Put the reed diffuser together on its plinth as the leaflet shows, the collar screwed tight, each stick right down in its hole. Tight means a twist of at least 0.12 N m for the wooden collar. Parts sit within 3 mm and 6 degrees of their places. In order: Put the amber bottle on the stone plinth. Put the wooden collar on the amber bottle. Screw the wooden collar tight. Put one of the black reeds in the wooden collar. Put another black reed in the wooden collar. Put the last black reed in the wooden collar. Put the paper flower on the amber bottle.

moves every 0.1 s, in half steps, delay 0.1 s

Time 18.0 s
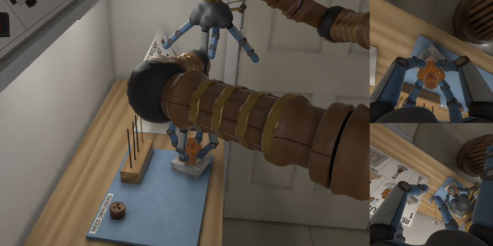C532 R521618550500600500468500405030t500475678i646500658m500524678r354500658e616589551 L509673500500600500590501457046t500532678i532498678m500466679r467498678e493571401

L502498496
L500496497
hold
L502496496
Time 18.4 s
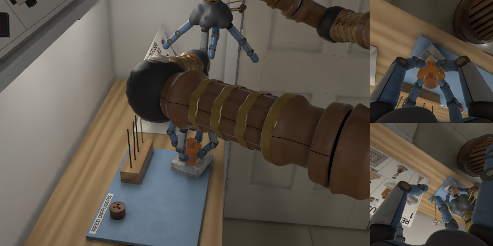C532 R521618550500600500468500405030t500475679i646500658m500524678r354500658e616589551 L509673500500600500590500457046t500532678i533498678m500466679r467498678e493571401

hold
hold
hold
hold
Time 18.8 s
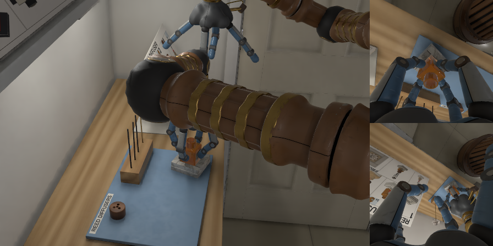C532 R521618550500600500468500405030t500475679i646500658m500524678r354500658e617589551 L509673500500600500590500457046t500532678i533498678m500466679r467498678e493571401

L500498497t500489495i485498493m500517492r516499493
Lt500496499i495499498m500506498r506500498
Lt500501500i501500500m500499500r499500500
Lt500501500i501500500m500499500r499500500
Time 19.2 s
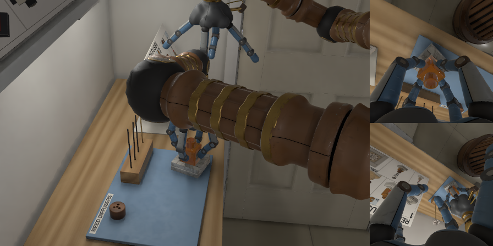C532 R521618550500600500468500405030t500475679i646500658m500524678r354500658e617589551 L509673500500600500590500457046t500532678i533498678m500466679r467498678e493571401

L500500497t500502500i501500500m500499500r498500500
Li502500500m500498500r498500500
Lt500505500i506500500m500495500r495500500
Lt500510500i509501500m500493500r492501500
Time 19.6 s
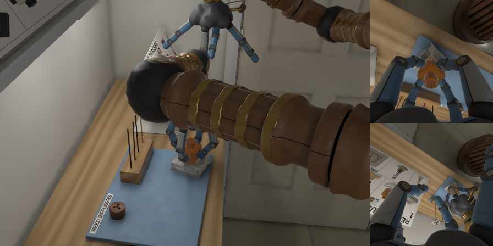C532 R521618550500600500468500405030t500475678i646500658m500524678r354500658e617589551 L509673500500600500590500457052t500535679i536499679m500464679r464499679e493571401

Lt500508500i507501500
Lt500504500
hold
hold
L500488497
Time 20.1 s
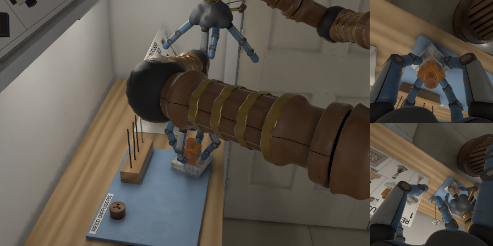C532 R521618550500600500468500405030t500475678i646500658m500524678r354500658e617589551 L508673500500600500590500457067t500544679i544500679m500457679r456499679e493571401

L500476497
L502462496
L502454496
L502452496
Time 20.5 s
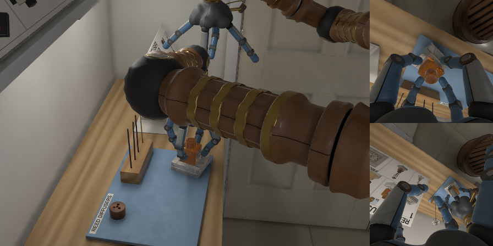C532 R521618550500600500468500405030t500475679i646500658m500524678r354500658e617589551 L508669500500600500590500457067t500544679i544500679m500457679r456499679e492569401

L503454497
L503462500
L501472499
hold
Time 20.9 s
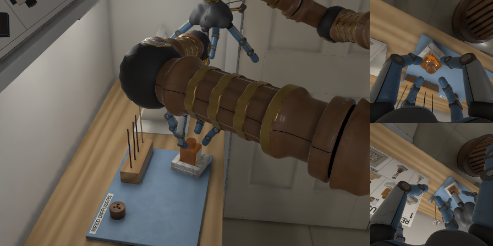C532 R521618550500600500468500405030t500475678i646500658m500524678r354500658e617589551 L509659500500600500590500457067t500544679i544500679m500457679r456499679e491563400

L502494496
L502498496
hold
hold
L502498496500498500500
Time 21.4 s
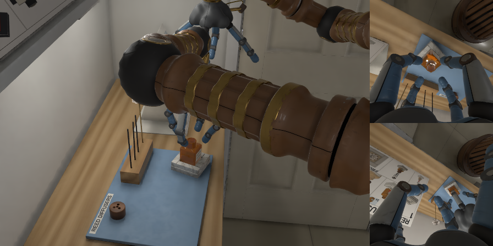C532 R521618550500600500468500405030t500475679i646500658m500524678r354500658e617589551 L509658500500600500590500457067t500544679i544500679m500457679r456499679e491562400

L500498494500494500500
L499496490500488500500
L499494484500482500500
L497492479500476500500
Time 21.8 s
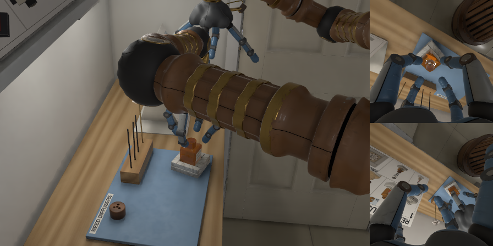C532 R521618550500600500468500405030t500475679i646500658m500524678r354500658e617589551 L508657499500600500593500463067t500544679i544500679m500457679r456499679e490562399

L496492474500470500500
L494492470500466500500
L493492466500462500500
L489494464500462500500
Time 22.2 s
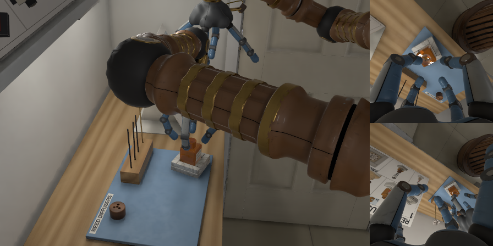C532 R521618550500600500468500405030t500475679i646500658m500524678r354500658e617589551 L507656493500600500599500486067t500544679i544500679m500457679r456499679e487560395

L486494464500462500500i499500500
L485494462500464500500
L484496461500464500500
L485498460500462500500
